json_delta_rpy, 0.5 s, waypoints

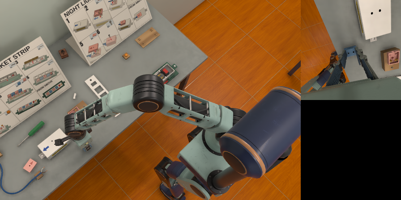R 421 395 34, 0 0 -100, 100 -4 0, 33. Base. Camera 26 489 1467, 23 -29 -93, -69 -72 6

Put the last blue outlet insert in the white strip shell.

{"arm": {"position": {"x": 0.7, "y": -4.9, "z": 47.5}, "grip": 0.17}, "base": {"forward": 0.1, "left": 0.0, "turn_left": 0.0}}
